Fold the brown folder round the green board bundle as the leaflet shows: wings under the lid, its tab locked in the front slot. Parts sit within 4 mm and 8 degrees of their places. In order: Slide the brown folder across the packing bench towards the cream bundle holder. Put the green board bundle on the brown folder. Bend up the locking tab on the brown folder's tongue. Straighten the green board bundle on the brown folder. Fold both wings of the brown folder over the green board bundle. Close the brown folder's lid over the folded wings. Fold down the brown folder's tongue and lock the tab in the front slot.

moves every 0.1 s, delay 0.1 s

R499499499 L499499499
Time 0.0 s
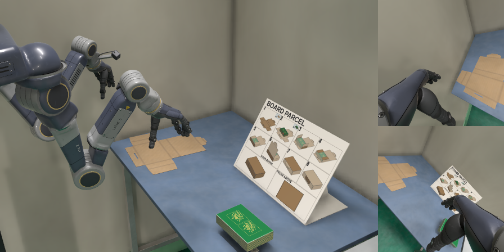C527 R480654544500600500571500570096t515488623i521606624m504606625r487607622l472604602e422666519 L416656644504600501487501401096t515512623i521394624m504394625r487393622l472396602e377659574

R499502499 L499502499
R499509500e500509500 L499508500e500509500
R499516500e501517501 L499517500e501517501
R499522500e499522499 L499523500e499522500
R499525500e496522496 L499525500e497522499
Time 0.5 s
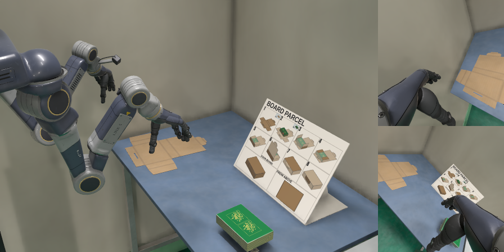C527 R480661544500600500571500570096t515488623i521606624m504606625r487607622l472604602e422673519 L416663644504600501487501401096t515512623i521394624m504394625r487393622l472396602e376666574

R499523499e497522497 L499523499e498521499
R499520499e500520499 L499519499e500520500
R499518499e501519501 L499517499e501519501
R499517499e501519502 L499517499e501519501
R499515499e503518504 L499516500e503518501
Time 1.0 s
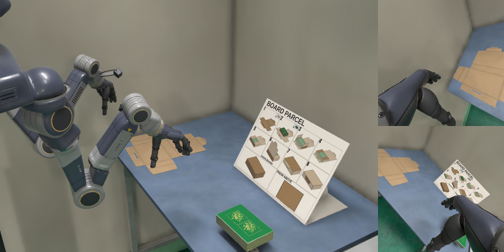C527 R480673544500600500571500570096t515488623i521606624m504606625r487607622l472604602e421684518 L416674644504600501487501401096t515512623i521394624m504394625r487393622l472396602e376677574

R499510500e505514507 L499510500e505514501
Re504506505
hold
L498500499
R498500499
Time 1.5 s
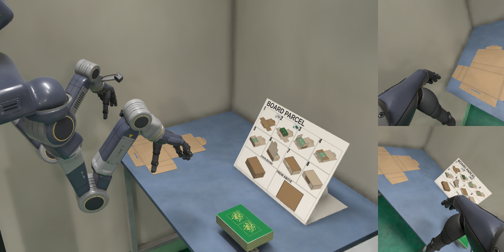C527 R480676544500600500571500570096t515488623i521606624m504606625r487607622l472604602e423688519 L416677644504600501487501401096t515512623i521394624m504394625r487393622l472396602e377680574

hold
B502499496
B508496484
B517492466
B524489451
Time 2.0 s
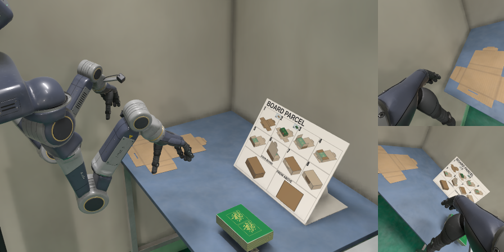C527 R484675539500600500575500567096t515488623i521606624m504606625r487607622l472604602e426688517 L425677642504600500482501402096t515512623i521394624m504394625r487393622l472396602e383680574

B528487443
B529486442
B526487448
B519491462
B509496480
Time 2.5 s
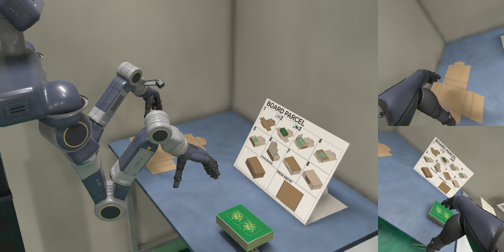C527 R502676518499600500586500551096t515488623i521606624m504606625r487607622l472604602e439688509 L465677631503600500463501407096t515512623i521394624m504394625r487393622l472396602e408680573

hold
hold
hold
hold
hold
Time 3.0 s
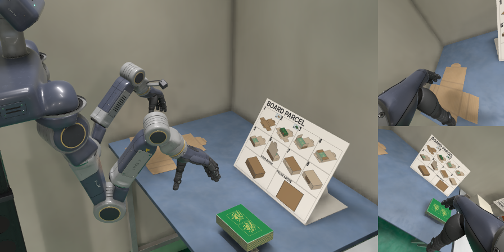C527 R501676517500600500587500550096t515488623i521606624m504606625r487607622l472604602e440688508 L465677631504600500462501407096t515512623i521394624m504394625r487393622l472396602e409680573

hold
hold
hold
hold
hold
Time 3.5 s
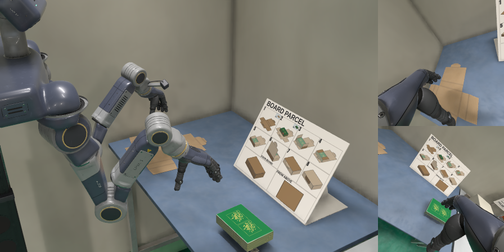C527 R502676517500600500587500550096t515488623i521606624m504606625r487607622l472604602e440688508 L465677631504600500462501407096t515512623i521394624m504394625r487393622l472396602e409680573

Lm500502500
Li498500500m500519499r500511501l500502501
Li496500500m500544485r500542494l502524507
Li495500500m502554462r502563467l506554496
Lm502539457r503549448l507560467
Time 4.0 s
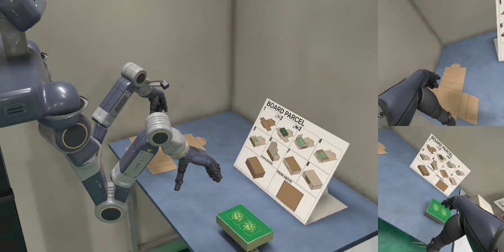C527 R502676517500600500587500550096t515488623i521606624m504606625r487607622l472604602e440688508 L465677631504600500462501407080t515512623i517394624m504441607r488440612l475426609e409680573

Li498500500m502515471l504536455
Lm501504488l501509467
Lm500501494r500500496l500499488
Lm500500496r500499495l501500495
Rt500499499i500502499 Ll501499496
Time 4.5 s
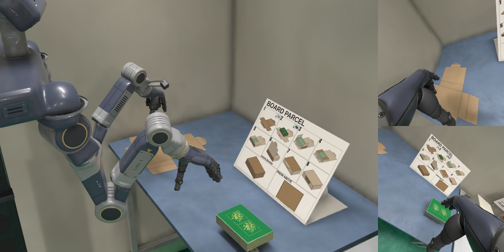C527 R502676517500600500587500550096t515488623i521606624m504606625r487607622l472604602e440688508 L466677631504600500462501407072t515512623i515394624m506457575r490461569l479462562e409680573

Rt500492497i500509496m500505498r500502499
Rt499485492i500515491m500514492r500509495l499505497
Rt501480487i500521485m500516489r500515490l499511492
Rt500485488i500515488m500514488r500517488l498517485
Rt500491492i500510491m500509492r500511492l499513488
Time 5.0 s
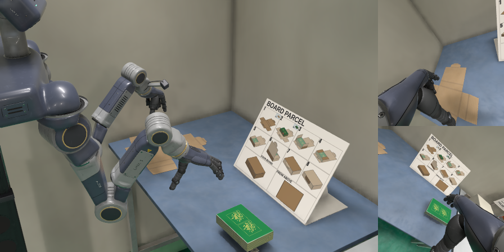C527 R502676517500600500587500550096t516469612i521625611m504623614r487622612l471616594e440688508 L465677631504600500462501407072t515512623i515394624m506456575r490460566l479461559e409680573

Rm500508494r500508494
Rt500498497r500505495l499504495
Rt500500499i500499500m500501499r500503497l500502497 Lt500499500
R501501500i500499500m501500500 L499502502501503500500
R505504500m500499501l500501499 L499506505502507501500t500499500i500502500
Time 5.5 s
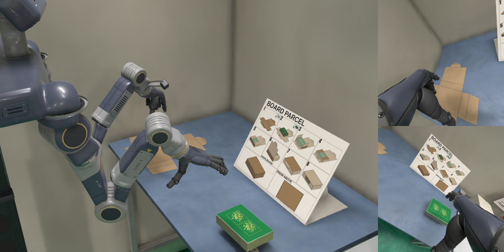C527 R502676517500600500587500550096t515464607i521628608m504630609r487630605l470622587e440688508 L466677631503600500461502408071t515511623i515394624m506456575r490460566l479461559e409681573

R509507501t500502501r500499501 L498510508503511502500
R512508502501499499500t500504504i500498502m500499501r500498502l500501499 L498514510505514502500t500497501i500504501
R513509502t500501501i500500501 L499515511506516502500t500499501i500500501
R514510501t500503502i500498501m500498500r500498502l500499501 L499515511505517503500t500498501i500502501
R514510501501500499500t500499499i500501499m500499500 L498516511505517503500i500500501
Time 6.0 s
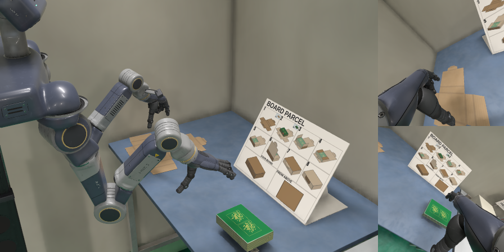C527 R509681518500600501586500551096t515467609i521627609m504628610r487628607l470623586e440688507 L466685637500600508437506422068t515510624i515398625m506456575r490460566l479461559e402685576

R514509501501500498500t500503502i500499501m500499501r500498501l500499501 L498516512505517503500i500502500
R513509501t500500502i500498503m500498503r500499501 L498516511505516502500t500498500
R513510502500499499500t500502501i500499500m500500501r500498502l501498502 L499515511506516502500t500499500i500499500
R514510502t500507505i500496502m500497501r500499501 L498516511506517503500t500497501i500499500m500500499
R514510502501499499500t500501500i500499501m500499500r500498502l501498502 L498516511505517503500t500493502i500504501m500500498r500500498l500500499
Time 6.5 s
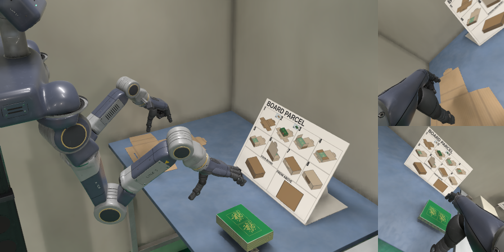C527 R518687518502600501586498552096t515470612i521625610m504626611r487625609l471621588e440688507 L465694644499598519416509447063t515507624i515401626m506456574r490460566l479461559e395688579

R514510501t500503502i500497503m500498501 L498516512505516502500t500498500i500498499m500500499r499500500l500500501
R514509501501500498500t500497499i500499502m500498503r500498501l500499501 L498516512505516502500t500493501i500504501m500500499r500500499l500500499
R514509501t500499500i500501500m500501500l500499501 L498515511505517502500t500502499i500498499m500500501r500500501l500500501
R513510501t500506504i500497502m500498501r500498501l501499502 L498515511506517503500t500497500i500502500m500500501l500500499
R513510502500499499500t500501500i500499500m500499500 L498516511506517503500t500489501i500510501m500500497r500499498l500500498
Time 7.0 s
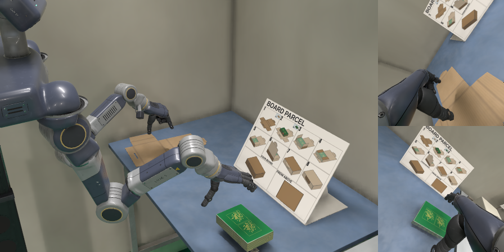C527 R526693519503600503585496552096t515472614i521623613m504624613r488623611l471619590e442687507 L465703651501596529403508478055t515502625i516407627m506456574r490460566l479461559e391689582

R514509502501499499500t500503501i500496502m500498501r500498502l500498502 L498516511505517503500t500500499i500495498m500500501r500500501l500500501
R514509501t500499499i500498502m500497503l500499501 L498515511505517503500m500500501r500500501l500500501
R514510501501500499500t500501501i500499501m499500500r500498502l500499502 L498515511505517502500t499505498i499488497
R513510501500499498500t500507504i500496502m500499500 L498515512505516502500
R513509501t500500501i500498502m500497503 L498515512506516503500t500499500
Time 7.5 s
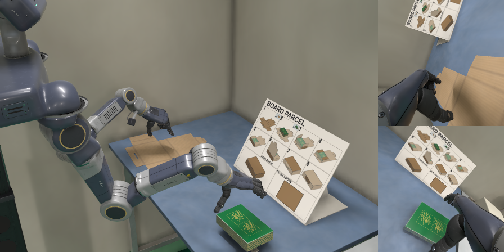C527 R534699520504600504584494553096t515476616i521619615m504622614r488620614l472616593e445686508 L465712658507593537401504510054t515500624i515407627m506456574r490460566l478461559e392688587

R512508501501500499500t500497498i500501500m500500501 L498513509505514502500t500498500i500494498
R508506501t500503501i500497502m500498501 L498510506503511501500t500491501i500499500m500500499r500500499l501500499
R504503500t500501500i500499501m500499500l500501499 L499505504502507501500t500501500i500495498m500500501r499500500l501500500
Rt500506503i500496502m500498501 Lt500503500i500496498m500500501r500500501
Rt500497499i500501499m500499501 Lr500500501l500500501
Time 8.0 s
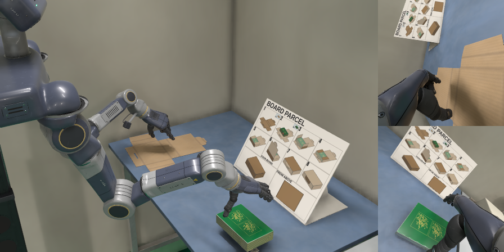C527 R539701520505600505584493553096t515478617i521617617m504619617r488620614l472615594e447685509 L465716661512591540404500528052t515498625i515406627m506456574r490460566l479461559e394688590

hold
hold
Li500496498
Lt500494501i500498500m500500499r500500499
L498500499t501482500i501510501m500500497r500500497l500500498
R498499499 Lt502471498i501523501l501500497
